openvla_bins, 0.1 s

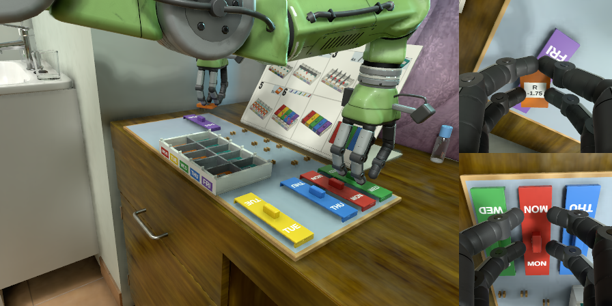R 225 30 569, -4 92 39, -80 20 -57, 20, tips 18 -18 147, 18 18 147, -18 18 146, -18 -18 146. L -48 -150 925, -3 92 40, -38 35 -85, 0, tips 18 8 143, 18 -5 142, -18 -17 147, -18 17 147. Base. Camera 309, 4 -92 -39

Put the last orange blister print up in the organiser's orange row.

128 128 128 128 128 128 41 128 128 128 128 128 128 128 128 128 128 128 128 130 136 107 129 111 121 8 128 132 129 128 124 130 128 123 130 128 133 130 128 128 128
